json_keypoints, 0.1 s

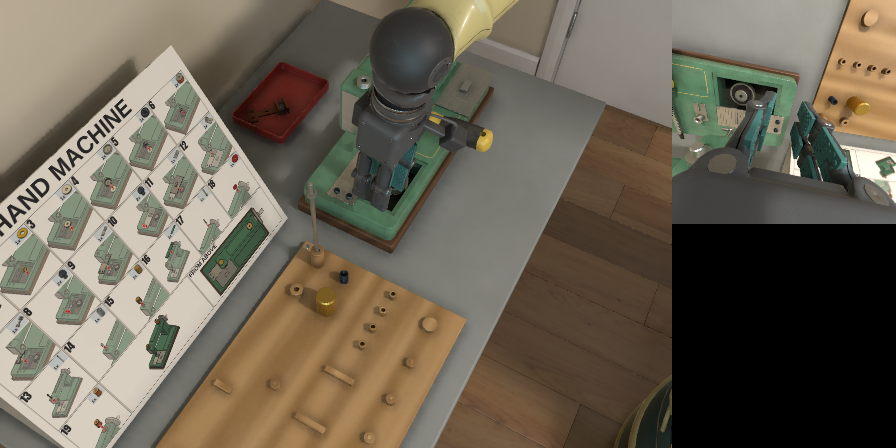R 844 47 120, 10 -1 -100, 32 95 2, 31. Base. Camera 727 605 840, 17 -54 -82, -96 -29 -1
{"arm": {"points": [832.5, 48.6, 239.1, 835.8, 23.3, 119.1, 852.4, 71.7, 120.3]}, "base": [0.0, 0.0, 0.000]}

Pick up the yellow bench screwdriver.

{"arm": {"points": [767.0, 43.0, 241.9, 783.8, 19.3, 122.7, 807.7, 64.2, 128.2]}, "base": [0.0, 0.0, -0.001]}
